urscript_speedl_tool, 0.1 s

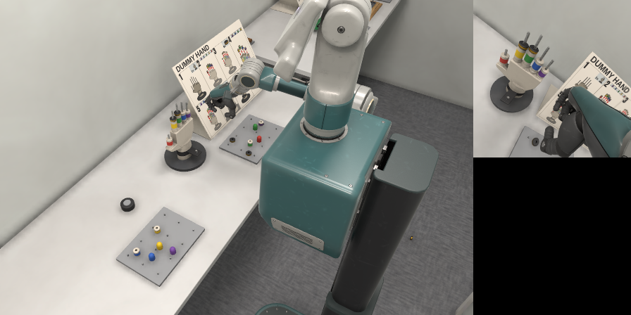R -52 889 1072, 0 100 0, -84 0 54, 19, tips 17 23 106, 17 71 108, 6 43 74, -10 40 66, -21 39 59. Base. Camera 1809, 0 71 70, 100 0 0

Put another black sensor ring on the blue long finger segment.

speedl(in_tool([-0.086, -0.026, 0.136, 0.02, 0.05, 0.26]), a=5)
rq_move(203)
set_thumb([0.000, 0.000, 0.000])
set_index([0.000, 0.000, 0.000])
set_middle([0.000, 0.000, 0.000])
set_ring([0.000, 0.000, 0.000])
set_little([0.000, 0.000, 0.000])
set_base([0.000, 0.000, 0.00])
